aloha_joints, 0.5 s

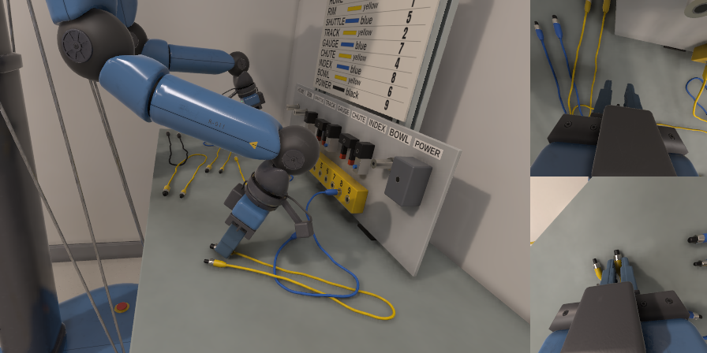R joints 21 5 72 5 -101 -169, 340 -296 18, -36 22 -90, 53 85 0, 13. L joints 10 3 88 5 -66 -12, 539 282 90, 42 -1 -91, -1 -100 0, 26. Torso joints 826. Base. Camera 241 -778 362, 28 88 -38, 96 -26 12
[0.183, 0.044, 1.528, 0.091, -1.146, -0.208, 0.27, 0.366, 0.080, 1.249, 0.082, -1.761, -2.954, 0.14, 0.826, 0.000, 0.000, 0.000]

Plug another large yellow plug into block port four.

[0.269, 0.257, 1.210, 0.133, -1.049, -0.315, 0.27, 0.366, 0.074, 1.272, 0.082, -1.778, -2.953, 0.00, 0.826, 0.000, 0.000, 0.000]
